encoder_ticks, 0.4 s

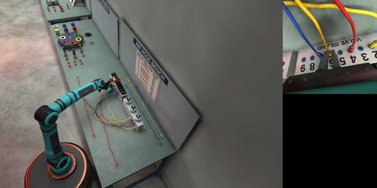R joints -21 6 104 -35 39 54, 808 198 60, 65 -14 -75, 21 98 0, 12. Base. Camera 204 -811 1450, 45 45 -77, 78 -62 9
1812,2122,3227,1648,2487,2667,12,0,0,2048

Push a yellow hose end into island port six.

1817,2132,3218,1644,2478,2665,0,0,0,2048
